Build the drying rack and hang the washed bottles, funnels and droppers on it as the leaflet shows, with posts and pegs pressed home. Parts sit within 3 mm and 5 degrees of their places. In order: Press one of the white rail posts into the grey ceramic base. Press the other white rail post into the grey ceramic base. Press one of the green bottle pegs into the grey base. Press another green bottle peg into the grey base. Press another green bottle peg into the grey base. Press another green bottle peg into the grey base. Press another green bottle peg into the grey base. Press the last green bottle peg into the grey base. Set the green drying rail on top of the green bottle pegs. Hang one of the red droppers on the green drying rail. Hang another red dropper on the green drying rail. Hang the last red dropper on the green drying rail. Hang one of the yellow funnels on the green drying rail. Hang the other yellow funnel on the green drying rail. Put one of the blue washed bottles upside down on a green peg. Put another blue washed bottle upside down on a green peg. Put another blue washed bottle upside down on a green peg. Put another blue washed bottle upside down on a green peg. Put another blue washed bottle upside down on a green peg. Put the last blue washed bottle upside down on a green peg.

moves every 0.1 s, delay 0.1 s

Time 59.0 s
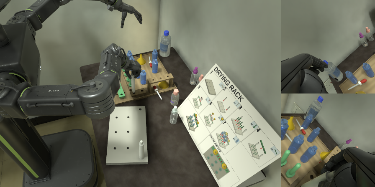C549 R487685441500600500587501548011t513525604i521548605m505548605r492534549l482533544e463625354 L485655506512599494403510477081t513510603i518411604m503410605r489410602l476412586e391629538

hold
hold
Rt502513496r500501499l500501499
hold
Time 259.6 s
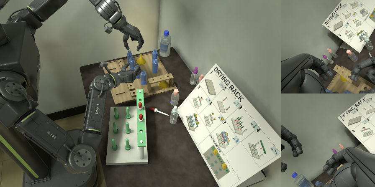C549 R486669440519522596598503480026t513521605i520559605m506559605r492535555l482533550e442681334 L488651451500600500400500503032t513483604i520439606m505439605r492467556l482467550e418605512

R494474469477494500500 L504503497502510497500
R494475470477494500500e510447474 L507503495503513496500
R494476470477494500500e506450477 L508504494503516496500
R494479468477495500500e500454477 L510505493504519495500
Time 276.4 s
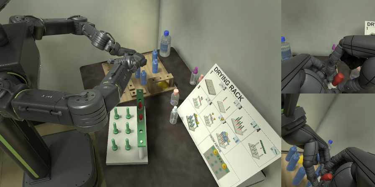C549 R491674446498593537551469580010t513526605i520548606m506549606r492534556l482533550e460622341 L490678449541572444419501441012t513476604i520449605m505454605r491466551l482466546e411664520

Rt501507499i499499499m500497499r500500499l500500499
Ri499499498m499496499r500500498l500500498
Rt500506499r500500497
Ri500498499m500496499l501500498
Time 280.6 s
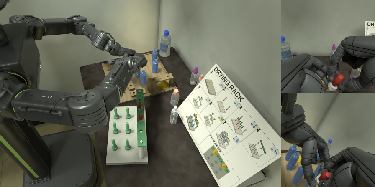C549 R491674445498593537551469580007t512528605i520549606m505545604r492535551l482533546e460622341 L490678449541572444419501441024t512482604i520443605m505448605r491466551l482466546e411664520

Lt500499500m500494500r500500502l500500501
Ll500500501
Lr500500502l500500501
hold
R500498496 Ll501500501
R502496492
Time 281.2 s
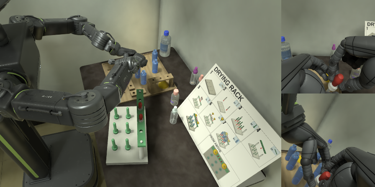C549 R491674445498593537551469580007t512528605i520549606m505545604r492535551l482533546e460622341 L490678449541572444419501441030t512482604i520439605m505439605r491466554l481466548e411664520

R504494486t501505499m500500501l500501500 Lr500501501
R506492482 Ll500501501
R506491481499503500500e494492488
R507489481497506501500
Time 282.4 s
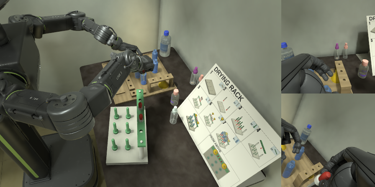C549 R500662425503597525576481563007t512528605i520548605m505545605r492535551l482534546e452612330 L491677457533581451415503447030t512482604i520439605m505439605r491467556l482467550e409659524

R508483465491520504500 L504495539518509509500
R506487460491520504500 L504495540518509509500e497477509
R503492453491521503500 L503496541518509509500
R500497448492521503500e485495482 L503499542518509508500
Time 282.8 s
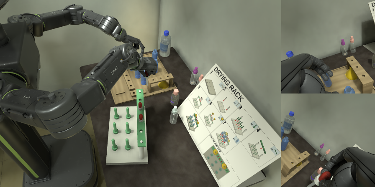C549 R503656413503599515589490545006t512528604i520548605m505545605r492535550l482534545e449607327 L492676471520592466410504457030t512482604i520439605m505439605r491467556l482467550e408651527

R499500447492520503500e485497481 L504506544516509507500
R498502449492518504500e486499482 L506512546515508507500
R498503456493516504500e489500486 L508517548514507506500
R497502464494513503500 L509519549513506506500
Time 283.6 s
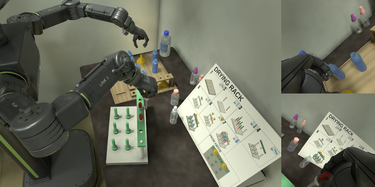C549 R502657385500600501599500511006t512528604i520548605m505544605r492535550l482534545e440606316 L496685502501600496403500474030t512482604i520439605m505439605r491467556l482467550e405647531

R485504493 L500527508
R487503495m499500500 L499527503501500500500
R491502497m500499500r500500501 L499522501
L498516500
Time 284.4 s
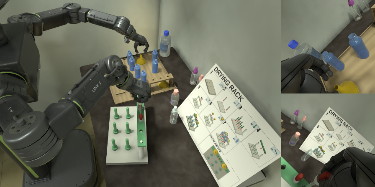C549 R496659382499600500600501510006t512528605i520548605m505545605r492535551l482534545e437608312 L497699506500600500403500476030t512482604i520439605m505439605r491467556l482467550e404652530

hold
R499501499502500500500
R499503499504500500500
R499505499505500500500
R498506499
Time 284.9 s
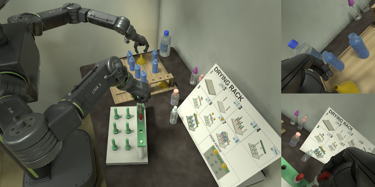C549 R496659382499600503600500510006t512528605i520548605m505545605r492535551l482534545e437609311 L497699506500600500403500476030t512482604i520439605m505439605r491467556l482467550e404652530

R498506499
R498506500501500500500
R499506500
R499507500
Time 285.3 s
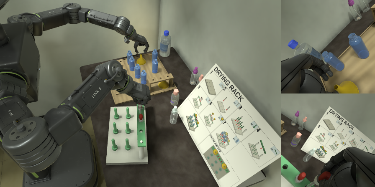C549 R496662382499600505599500510006t512528605i520548605m505545605r492535551l482534545e436611310 L497699506500600500403500476030t512482604i520439605m505439605r491467556l482467550e404652530

R499509500
R499511500
R499513500
R499515500e504510500
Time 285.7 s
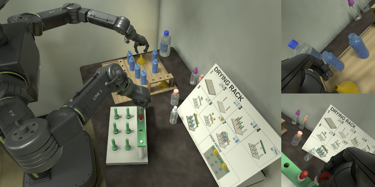C549 R496665382499600505599500510006t512528605i520548605m505545605r492535551l482534545e437612310 L497699506500600500403500476030t512482604i520439605m505439605r491467556l482467550e404652530

R499516500
R500517500
R500517500
R499517500
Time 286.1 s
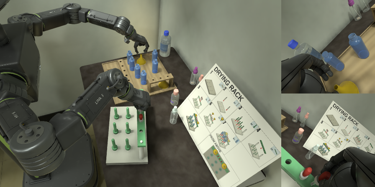C549 R496671382499600505600500510006t512528605i520548605m505545605r492535551l482534545e438615310 L497699506500600500403500476030t512482604i520439605m505439605r491467556l482467550e404652530

R499515500
R499512500
R499509500e503509500
R499506500e503510499 Le501497500
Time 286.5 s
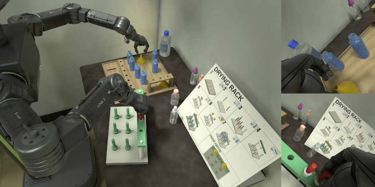C549 R496676382499600505600500510006t512528605i520548605m505545605r492535551l482534545e439617310 L497699506500600500403500476030t512482604i520439605m505439605r491467556l482467550e404652530

hold
R499501500
hold
hold
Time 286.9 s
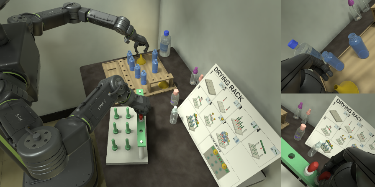C549 R496677382499600505599500510006t512528605i520548605m505545605r492535551l482534545e439620310 L497699506500600500403500476030t512482604i520439605m505439605r491467556l482467550e404651530

Rt502504499i499496499 L499503500t500497500i500503500m500503500
Rt501501500i500499500 L499508500t500495500i500505500m500505500
Rt500499500i500501500m500501500 L499513500i500505500m500505500
Rt500499500m500502500 L499515499t500497500i500502500m500501500r500500499
R499497500t500498500i500502500m500503500 L499515499t500496499i500502499m500502499r500500498l501500499
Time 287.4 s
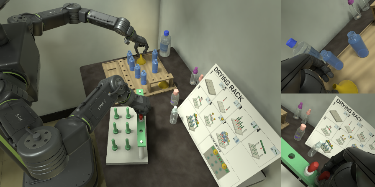C549 R496677382499600505599500510007t513527605i520550606m505545605r492535551l482534545e439620310 L497701506500600500403500476022t513478604i520443605m505444605r491467556l482467550e404652530

R499493500t500497500i500502500m500503500 L499513499t500499500i500501500m500501500r500499500l501500500
R499488500t500495500i500505500m500507500r500500501l500500501 L498508500t500497500i500502500m500502500r500499499l500500499
R499483500t500494499i500507499m500510500r500500502l500499502 Lt500498500i500502500r500499498l500500498
R499477500t500497499r500499503l501499502 Lt500501500i500499500m500500501r500500501l500500501
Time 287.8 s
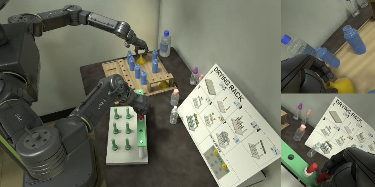C549 R496675382499600505600500510015t512524605i520552606m505549605r492535551l482534546e439619309 L497706506500600500403500476018t513475604i520445605m505445605r491466555l482467549e404654529

R499473499l501499502 Li500499500m500499500
R498469499l500499502
R498468500r500500502
R498470500l500500501
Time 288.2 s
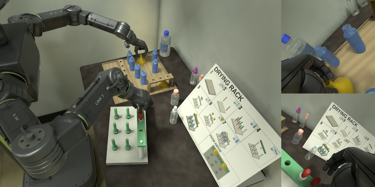C549 R496667382499600505600500510024t512521604i520558605m505557605r492534554l482533548e438617309 L497706506500600500403500476019t513476604i520445605m505445605r492466556l482467550e404654529

R499475501l500501501
R499484501
Re500494502
R499497500
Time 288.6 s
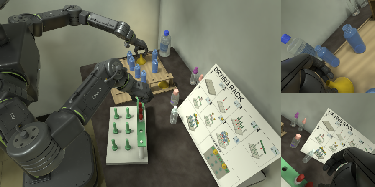C549 R496659382499600505600500510024t512521604i520558605m505557605r492534556l482533550e437615309 L497706506500600500403500476019t513476604i520445605m505445605r491466556l482467550e404654529

hold
hold
hold
Lt500496500i500504500m500504500
hold
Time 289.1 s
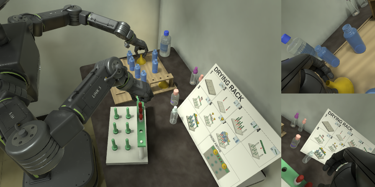C549 R496658382499600505600500510024t512521604i520558605m505557605r492534556l482533550e437614309 L497706506500600500403500476019t513476604i520445605m505445605r491466556l482467550e404654529

Lt500496500i500505500m500504500
Lt500496500i500505500m500505500
Lt500496500i500505500
Lt500496500i500505500m500505500
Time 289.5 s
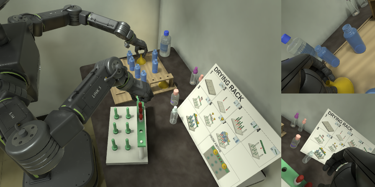C549 R496658382499600505599500510024t512521604i520558605m505557605r492534556l482533550e437614309 L497706506500600500403500476009t513472604i520451605m505450605r491466556l482467550e404654529

Lt500501500i500505500m500499500
Lt500496499i499502499m500502499r500500499
Lt501491497i499502498m500504498r500500497l500500498
Lt501493498i500499499m500503499
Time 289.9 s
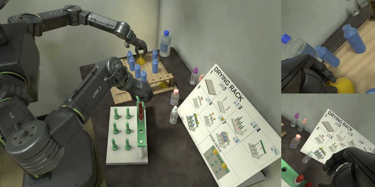C549 R496658382499600505599500510024t512521604i520558605m505557605r492534556l482533550e437614309 L497706506500600500403500476007t513472605i520455606m505451605r491466556l482467550e404654529

Li500501499m500504498l501500498
Lt500495499i499503500r500500498l501500498
Rt500496500i500504500m500504500 Lr500500498
Rt500490500i500509500m500510500 L499495500m500503499l500500498
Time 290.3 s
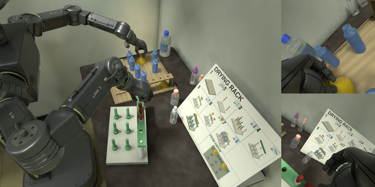C549 R496658382499600505599500510024t512521604i520558605m505557605r492534556l482533550e437614309 L497706506500600500403500476005t514470604i520453605m506452605r492466553l482467548e404654529

Rt500486500i499514500m500515500 L500490500
Rt500483500i499516500m500517500 L500484500t499493498r500499499l500499499
Rt500485500i500515500m500515500 L499480499r500499499
Ri500509500m500509500 L499473499m499504499r500499499
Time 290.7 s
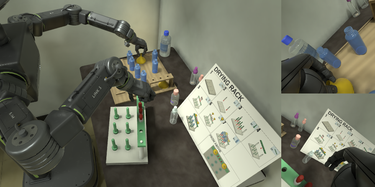C549 R496658382499600505600500510053t512507604i520573605m505573605r492534556l482533550e437614309 L497704506500600500403500476005t513470605i520454606m506451605r492466551l482467546e404653530

L499466498
L498457497
L497452496499500500500m500504498r500500499e502479503
L495454494496500500500t500493498l500500499
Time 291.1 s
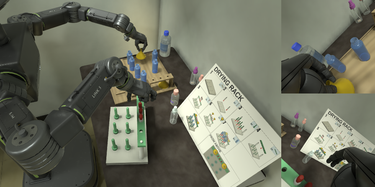C549 R496658382499600505600500510072t512497604i520582605m506582605r492534556l482533550e437614309 L497693506500600500403500476005t513470605i520454606m505452606r492465550l482466545e404650530

L495462492492500499500
L494474490486500499500t500492497i500503498m500504498r500499499
L493484488481499498500
L493490487478499498500
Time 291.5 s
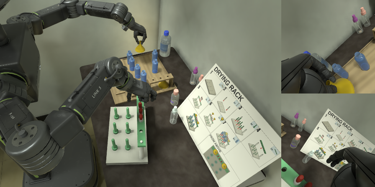C549 R496658382499600505599500510072t512497604i520582605m506582605r492534556l482533550e437614310 L495680503501600492403499476005t513470605i520454606m505452606r492465549l482466544e403645532

L492493487477498498500
L493494486477499498500
L493495486477499497500
R499499502502500500500 L493495486476499497500
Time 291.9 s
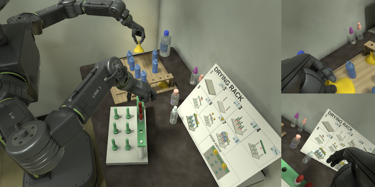C549 R496658382499600505599500510072t512497604i520582605m506582605r492534556l482533550e437614310 L493677498504594467403495475004t513469604i520454605m505451606r492464549l482466544e399647534

R499499506504500500500 L493495486476499498500
R498498512508500500500 L492494487476499498500
R497497518511499501500 L492494486477499498500
R496497524515499502500 L492495486477498497500
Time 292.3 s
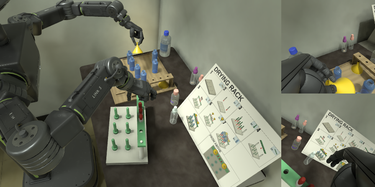C549 R496658384499600509599500510072t512497604i520582605m506582605r492534556l482533550e437614310 L491675492506582443403491476004t513469604i520454605m505451606r492464549l482466544e395650535

R495497530518499502500 L493496486477498497500
R494496535521499503500e506501505 L493497485477499497500e489510502
R494495538522499503500 L493497485476499498500t500494498m500506497r500500499
R495495539523499503500 L493497485476499498500
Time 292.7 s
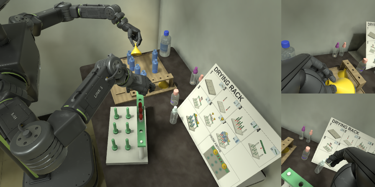C549 R495657394496596528599500511072t512497604i520582605m505582605r492534556l482533550e439615311 L489673486510564424404487477004t513469604i520454605m505451606r492464549l482466544e391654536

R495495539523499503500 L493497484476499498500
R495496539524499503500 L493497484477499497500
R495496538524499503500 L493496483477498497500
R495498538524499503500 L493496483477498498500
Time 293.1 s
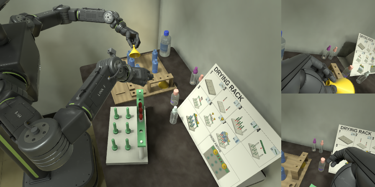C549 R493655408493585551599501513072t512497604i520582605m505582605r492534556l482533550e442617313 L487672481512541409403484480004t513470604i520454605m506452605r492464548l482466544e387658536

R495502537524499503500 L493496483477499498500
R494507535524500503500 L493498484477499498500
R494511532524500503500 L493499484477499497500
R492514530524499503500 L494500484477499497500
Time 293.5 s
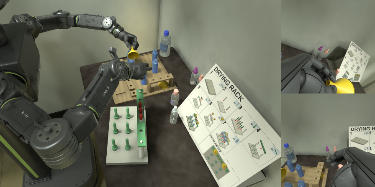C549 R492655421489568572599501514072t512497604i520582605m505582605r492534556l482533550e446622316 L485670475515515402403481483004t513470604i520454605m506452605r492464548l482466544e384665535

R491515530524499503500 L495500485478499498500
R491516530524499503500 L496500488481499498500
R492516530524499503500 L496500490485499499500
R492515530523499503500 L496500493489499499500
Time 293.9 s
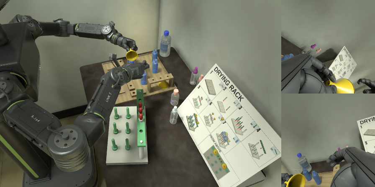C549 R490659432486546588599501515072t512497604i520582605m505582605r492534556l482533550e450634319 L484669470516490402403480487004t513470604i520454605m506452605r492464548l482466544e382676530

R493514529521499503500e502560519 L497499495492499499500
R493511528516500502500e503548522
R494509527e505534524
R495506523
